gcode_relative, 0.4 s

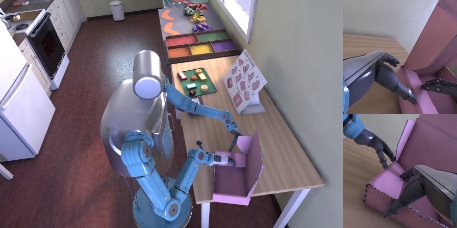R 422 -18 60, 18 30 -93, 98 -6 17, 96, tips 15 -14 122, 21 106 124, 5 107 126. L 524 50 75, -14 -85 -51, -99 7 16, 96, tips 17 14 122, 21 -106 124, 4 -106 125. Base. Camera 314 -747 1166, -14 70 -70, 99 10 -9

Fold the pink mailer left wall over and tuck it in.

T1 G91 G1 X-1.1 Y3.8 Z-9.4 A0.0 B0.0 C0.0 S95.9
T1 M100 (thumb) 0.0 0.9 0.5
T2 G91 G1 X-0.1 Y0.2 Z0.4 A0.0 B0.0 C0.0 S89.2
T2 M100 (thumb) 0.0 -0.9 0.1
